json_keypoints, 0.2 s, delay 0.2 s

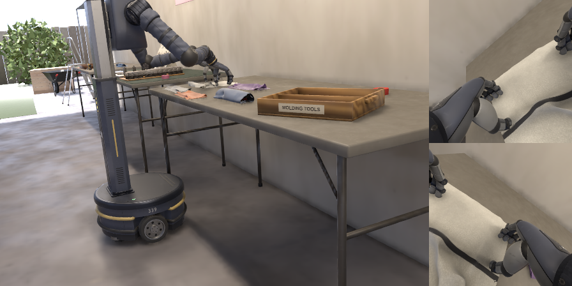R 552 -103 817, 2 5 -100, 99 -10 1, 56, tips 15 12 124, 21 82 125, 4 82 125, -12 83 121, -28 85 110. L 572 97 817, 1 -5 -100, -100 10 -2, 56, tips 14 -11 124, 21 -82 126, 4 -83 126, -13 -83 122, -28 -85 109. Base. Camera -506 -2321 1086, 39 89 -25, 90 -42 -8
{"right": {"points": [549.2, -109.0, 936.7, 514.0, -98.9, 816.3, 589.2, -106.5, 817.4], "thumb": [14.8, 11.8, 124.2], "index": [21.2, 82.3, 125.4], "middle": [4.0, 82.5, 125.0], "ring": [-12.5, 82.6, 121.5], "little": [-27.9, 85.1, 109.5]}, "left": {"points": [570.9, 103.2, 936.6, 534.5, 100.8, 816.1, 610.1, 93.4, 817.4], "thumb": [14.5, -11.5, 124.4], "index": [21.0, -82.3, 125.5], "middle": [4.0, -82.6, 125.5], "ring": [-12.7, -83.0, 121.5], "little": [-27.6, -84.5, 109.1]}, "base": [0.0, 0.0, 0.000]}

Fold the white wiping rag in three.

{"right": {"points": [549.2, -108.3, 930.4, 513.8, -98.1, 810.0, 589.4, -105.7, 811.1], "thumb": [14.9, 11.5, 124.2], "index": [21.1, 82.7, 125.4], "middle": [4.0, 82.6, 125.0], "ring": [-12.4, 82.8, 121.5]}, "left": {"points": [571.5, 102.9, 930.1, 535.0, 100.5, 809.7, 610.8, 93.2, 810.9], "thumb": [14.6, -11.3, 124.4], "index": [21.0, -82.5, 125.5], "middle": [4.0, -82.8, 125.6], "ring": [-12.7, -83.2, 121.5], "little": [-27.7, -85.0, 108.7]}, "base": [0.1, 0.0, 0.000]}
